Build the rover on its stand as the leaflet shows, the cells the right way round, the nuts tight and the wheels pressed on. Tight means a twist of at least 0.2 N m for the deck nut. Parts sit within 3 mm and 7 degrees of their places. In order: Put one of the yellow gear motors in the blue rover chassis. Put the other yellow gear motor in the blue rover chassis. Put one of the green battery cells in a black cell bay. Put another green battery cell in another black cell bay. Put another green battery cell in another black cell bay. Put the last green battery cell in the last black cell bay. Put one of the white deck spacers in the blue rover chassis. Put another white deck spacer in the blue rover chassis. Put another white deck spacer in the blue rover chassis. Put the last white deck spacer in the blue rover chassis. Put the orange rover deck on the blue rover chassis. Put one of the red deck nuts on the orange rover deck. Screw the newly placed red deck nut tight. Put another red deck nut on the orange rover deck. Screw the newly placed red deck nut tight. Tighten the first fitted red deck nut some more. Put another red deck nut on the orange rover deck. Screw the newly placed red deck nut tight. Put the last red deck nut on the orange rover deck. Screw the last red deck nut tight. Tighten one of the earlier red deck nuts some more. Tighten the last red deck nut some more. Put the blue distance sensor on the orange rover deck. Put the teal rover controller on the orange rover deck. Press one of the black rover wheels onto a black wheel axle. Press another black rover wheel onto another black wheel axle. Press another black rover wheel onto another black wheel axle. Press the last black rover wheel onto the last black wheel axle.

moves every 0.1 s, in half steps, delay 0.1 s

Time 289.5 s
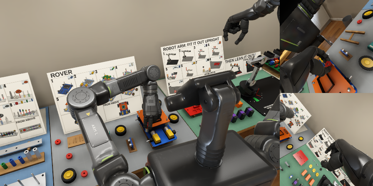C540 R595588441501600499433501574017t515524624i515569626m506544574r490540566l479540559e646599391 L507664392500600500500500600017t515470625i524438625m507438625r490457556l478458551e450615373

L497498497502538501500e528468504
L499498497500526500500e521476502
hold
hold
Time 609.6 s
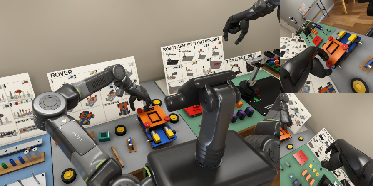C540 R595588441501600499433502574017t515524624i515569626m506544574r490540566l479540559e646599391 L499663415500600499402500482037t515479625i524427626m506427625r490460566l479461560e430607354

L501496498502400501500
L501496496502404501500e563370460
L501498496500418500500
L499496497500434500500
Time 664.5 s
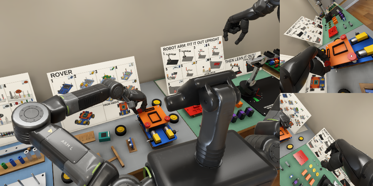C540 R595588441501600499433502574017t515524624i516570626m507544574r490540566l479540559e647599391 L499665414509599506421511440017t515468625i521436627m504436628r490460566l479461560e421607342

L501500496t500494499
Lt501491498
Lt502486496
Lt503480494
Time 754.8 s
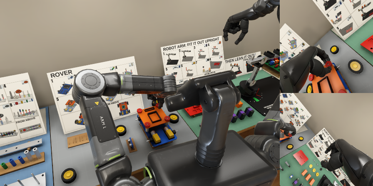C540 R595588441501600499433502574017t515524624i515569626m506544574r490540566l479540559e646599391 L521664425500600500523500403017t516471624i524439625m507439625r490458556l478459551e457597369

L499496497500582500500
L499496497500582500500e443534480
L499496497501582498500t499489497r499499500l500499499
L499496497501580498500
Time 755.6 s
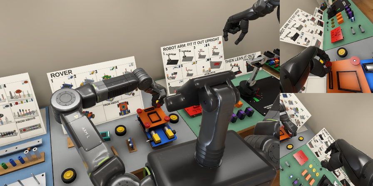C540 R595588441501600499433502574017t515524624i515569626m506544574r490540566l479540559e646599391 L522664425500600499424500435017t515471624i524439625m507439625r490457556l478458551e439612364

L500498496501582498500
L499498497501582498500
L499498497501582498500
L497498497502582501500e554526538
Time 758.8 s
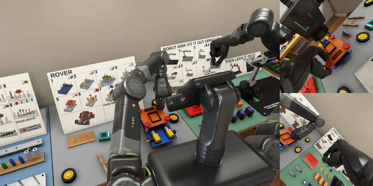C540 R576608425501600499439502579000t515538625i517551625m506544574r490540566l479540559e651605389 L522664423500600499483501599036t515479624i524428625m507428625r490459561l478460555e489611382

R447550454499506502500t501514495i502488495m500500498r500500498l500500499 L499498497496468499500r500500502l500500502e471524504
R448552456499506502500t502515495m500500497r500500497l500500497 L500500496496466499500
R450552457500506500500t503528489i504478489m500500497r500500497 L499498497496464499500r500500502e460518499
R446552456500506500500t503525491i503481491m500500497r500500497e481494516 L499498497496464499500r500500502l500500502
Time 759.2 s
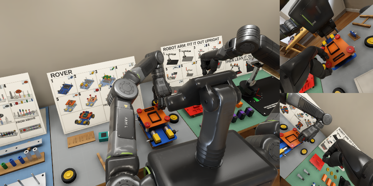C540 R568617417501600499442501581000t514538624i518548624m506544572r490540564l479540558e651606390 L522664423501600496466504594036t515479624i524428625m507428625r490459563l478460558e482614382

R445550453500506500500t506536481i507467480m500500497r500500497l500500498 L499498497497464497500e458520499
R446548451500506500500t504521491i503480491m500500497r500500497l500500498 L498494495499464497500r500500502e454520497
R449556450500506500500t503512496i501489496m500500497r500501498 L498502495497464497500l501501501
R448552452500506500500t504506498i501495498m500500499l500501499 L499498497497466497500r500501501
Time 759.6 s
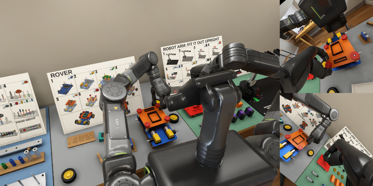C540 R556629408501600499446501584000t512542624i518549625m507544568r490540560l479540555e646603394 L522664423503600494441507581036t515479624i524428625m507428625r490459565l478460559e474618382

R450552453499506502500t503501500i500501500m500500503r500501502l500500502 L499500497497466497500
R449548455500506500500m500500505r500500504l500500503 L500498496499466497500
R452548458500506500500m500500505r500500505l500499504 L498498495499464497500e451512488
R454544465m500500503 L500498496499468497500
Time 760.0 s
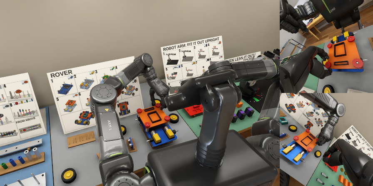C540 R546639399501600499449501586000t513539625i517549625m507544571r490541563l479540557e636600399 L522664423506600494424509565036t515479624i524428625m507428625r490460566l479461560e465619380

R458540471500504500500m500500502r500500502e443486521 L499498497497474497500e465518491
R460534472500504500500l500500501 L501496498499482497500
R460534470500504500500m500500501 L499498497501486498500
R460532470499504502500
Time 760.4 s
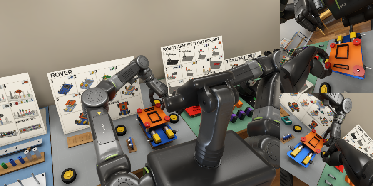C540 R538647393501600499452501588000t513539625i517549625m507544573r490541565l479539559e624597404 L522664423509599494415511551036t515479624i524428625m507428625r490460566l479461560e458622378

R462536470500504500500r500500501
R464538471500504500500
R463538473500504500500
R466534476500504500500
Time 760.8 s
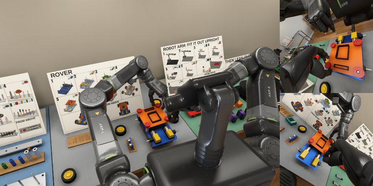C540 R531655388501600499454502589000t513539625i517549625m506544574r490541566l479539559e611595408 L522664423509599495414511549036t515479624i524428625m507428625r490460566l479461560e456621377

R473530481500504500500
R482526486
R489524489
R494522493
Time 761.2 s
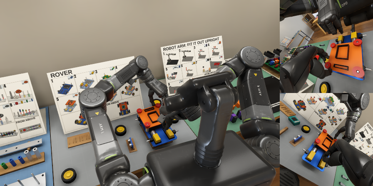C540 R526661385501600499456502590000t513539625i517549625m506544574r490541566l479539559e599596410 L522664423509599495414511549036t515479624i524428625m507428625r490460566l479461560e457621377

R496520494
R495518496e488506504
R495516496
R497514497
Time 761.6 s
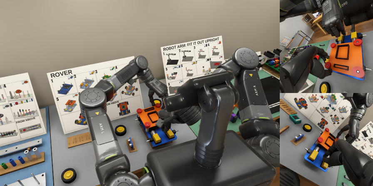C540 R525665384501600499456502590000t513539625i517549625m506544574r490541566l479539559e596598411 L522664423509599495414511549036t515479624i524428625m507428625r490460566l479461560e457621377

R500510496
hold
R501500498
hold
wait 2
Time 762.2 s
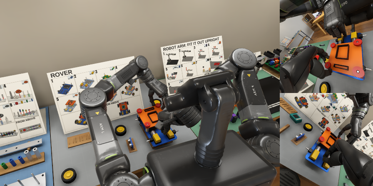C540 R524667384501600499456502590000t513539625i517549625m506544574r490541566l479539559e594599411 L522664423509599495414511549036t515479624i524428625m507428625r490460566l479461560e457621377

hold
R499498497
R497498497
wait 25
Ri499501500
hold
hold
hold
hold
hold
hold
R501500498t502503499
R501502498t502501500i500504501
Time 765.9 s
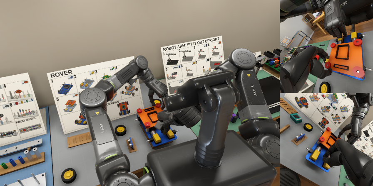C540 R524667384501600499456502590000t513539625i517549625m506544574r490541566l479539559e594599411 L522664423509599495414511549036t515479624i524428625m507428625r490460566l479461560e457621377

R501508498t502499500i499507501 L499498497
R501514498t501498499i498511501
R501518498i498510501 L499500497
R498516499i499504499 L500500496
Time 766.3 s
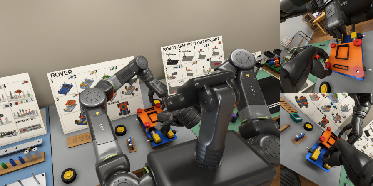C540 R524669384501600499456502590000t515538625i516553626m506544574r490541566l479539559e593600412 L522664423509599495414511549036t515479624i524428625m507428625r490460566l479461560e457621377

R498514499i500500499
R501514498 L499498497
R501512496
R501508496
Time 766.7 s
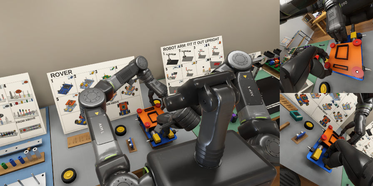C540 R524672384501600498456502590000t515536624i516557625m507544574r490541566l479539559e592602412 L522664423509599495414511549036t515479624i524428625m507428625r490460566l479461560e456621377

R501506496
R501506498
R499506497
R499508497
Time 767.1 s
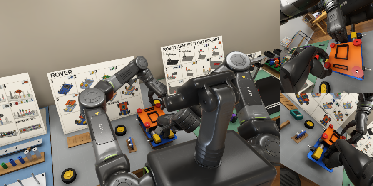C540 R524674384501600499456501590000t515536624i516557625m507544574r490541566l479539559e592603413 L522664423509599495414511549036t515479624i524428625m507428625r490460566l479461560e456621377

R501510498i500501501
R501512498t501500501
Rt501503500i500499500
Rt501508498i501494498m500500497r500500497l500500498
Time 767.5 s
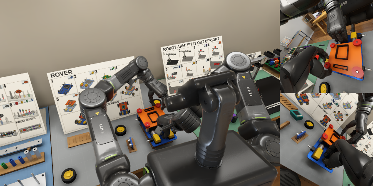C540 R524674384500600499456501590000t514536624i516556625m507544574r490541566l479539559e592603413 L522664423509599495414511549036t515479624i524428625m507428625r490460566l479461560e456621377

R501514498t501505498i501496498
Rt501504499i500498499l501501497
Rt501498501i499505502m499500502r500500502l501500502
Ri499505502
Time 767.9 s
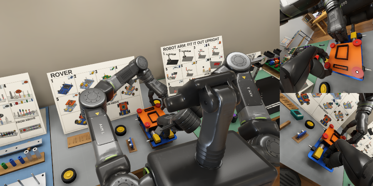C540 R524674384500600498456502590000t514538623i517553624m507544572r491540563l478540557e592604413 L522664423509599495414511549036t515479624i524428625m507428625r490460566l478461560e457621377

Rt502498501
Rt502498501i499504501
Rt502498501i498505501
hold
Rt503497501i498505501
Ri498505501
hold
Ri497506501 L500498500
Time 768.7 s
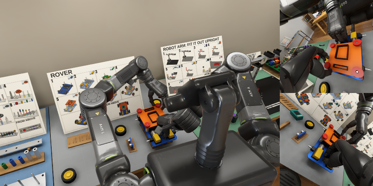C540 R524674384500600498456502590000t514537624i517556625m506544574r491540567l478539560e592604413 L522664423509599495414511549036t515479624i524428625m507428625r490460566l478461560e457621377

L502498501
hold
Rt504498501 L502498501
hold
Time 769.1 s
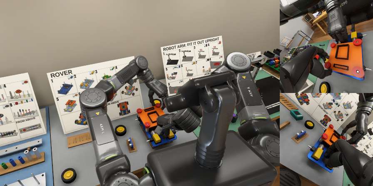C540 R524674384500600498456502590000t514536624i516557625m506544574r491540567l479539560e592604413 L522664423509599495414511549036t515479624i524428625m507428625r490460566l479461560e457621377

Rt504497501
hold
Ri498505502
hold
Lt500486501i497507501m497507502
Rt504498501 Lt500485501i498507501
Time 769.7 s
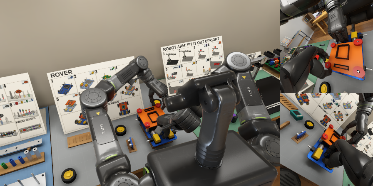C540 R524674384500600499456501590000t515536624i516556626m506544574r491540567l479539560e592604413 L522664423509599495414511549036t515479624i524428625m507428625r490460566l479461560e457621377

Lt500486500i498507501m497507502
Ri497507501 Li499507500m500510499
Ri497508501 L503500497498500499500i499508499m500510498
Lt500491498i499509499
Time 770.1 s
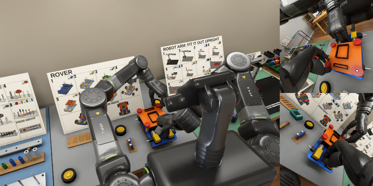C540 R524674384500600499456501590000t515536625i516556626m506543574r491540567l478539560e592604413 L522664424509599495414510549021t515472626i522436627m504436627r490460566l478461560e457621377

hold
hold
hold
Ri497508501
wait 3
L498502499
L496502500
hold
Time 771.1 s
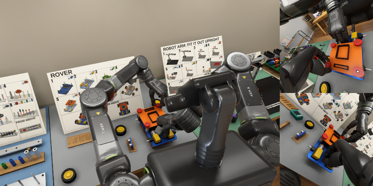C540 R524674384500600499456501590000t515536624i516557625m506545575r491540567l478539560e592604413 L522664423509599494414511549020t515474626i521439627m503439627r490460566l478461560e457621377

L496502500500504500500
L496500500500510500500
Rt503497500 L497500501500518500500
L498500499500524500500
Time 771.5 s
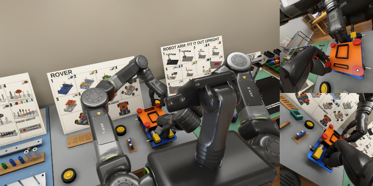C540 R524674384500600499456501590000t515537624i516558625m506545575r491540567l478539560e592604413 L522664423509599494415511552020t515473626i521438627m503439627r490460566l478461560e458622378

L500500500500528500500
L500500500500528500500
L498502499500524500500
L498502499500516500500
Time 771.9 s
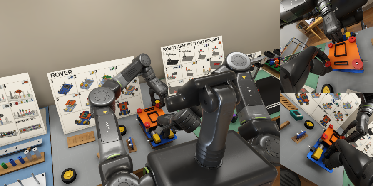C540 R524674384500600499456501590001t515535624i516557625m507545575r491540567l478539560e592604413 L522664424508599492425511565020t518473626i521437628m503439627r490460566l478461560e465623380

Rt502499501 L498500499500510500500t498491498i500508497m501504498
Lt498490497m501504498
Ri497508502 Lt498488497i499508497m501505498
Lt498486496i499509496m501506497
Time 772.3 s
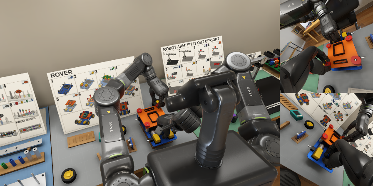C540 R524674384500600499456501590000t516536624i516558625m506544574r491540567l479539560e592604413 L521664424507599492431511571010t516467625i522442626m504442626r490460566l479461560e468623381

Ri497507502 Lt498483495i498511496m501508497
Rt501498502 Lt498483495i498512496m501509497
hold
Lt499497499i500502500m501503499
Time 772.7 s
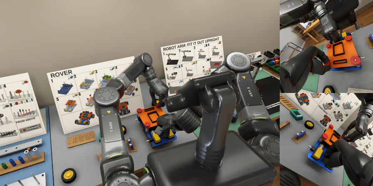C540 R524674384500600499456501590000t516536624i516558626m506544574r491540567l479539560e592604413 L521664424507599492431511571009t516466625i521443626m503442626r490460566l478461560e468623381

Rt501497501
Ri497506501 Lt499496499i500503499m501504498
Rt501496500i497505501 Lt498492497i499505498m501506496
Lt497488496i499507497m500508495
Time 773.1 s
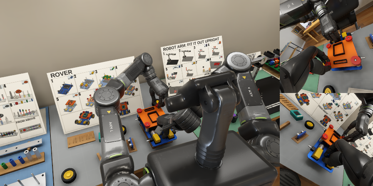C540 R524674384500600499456501590000t516537625i516559626m506544574r491540567l479539560e592604413 L521664424507599492430511571010t516467625i522442626m504442627r490460566l479461560e468623381

Lt496485495i499508497m500510495
Rt500497500 L500502500
Ri497506501 Lt498488497m502509497
L500502500500502500500t498486496i498509497m502510496
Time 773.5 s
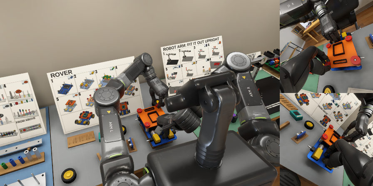C540 R524674384500600499456500590000t516535624i516557626m506543574r491540567l479539560e592604413 L521664424507599492430511571009t515466625i521442626m503443625r490460566l479461560e468623381

L500502500500506500500t498484496i498511497m502511496
L500504500500512500500t498481495i498510497
Rt499499501 L501504498501520498500t499479493i499511496
L500504500500524500500i500512496m501512495
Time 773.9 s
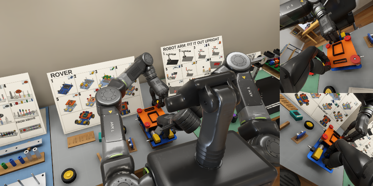C540 R524674384500600500456500590000t516535624i516557626m507543574r491540567l479539560e592604413 L521664424507599491434511574010t516467626i521441627m503441627r490460566l478461560e470623382

L501506498500526500500t498489496i498508497m502508496
Rt499499500i497506500 L501506498499522502500t497493498i498507498m502507497
L499504497499518502500t495495498
L500504496499512502500t494495498i498506498
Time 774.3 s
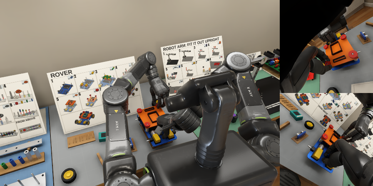C540 R524674384500600499456501590000t516536625i516558626m507544574r491540567l478539560e592604413 L521664424506599491446511584012t519466625i522441627m502439627r490460566l478461560e476624383

hold
L499504497
Ri498504501 Lt497495499
Lm502505498
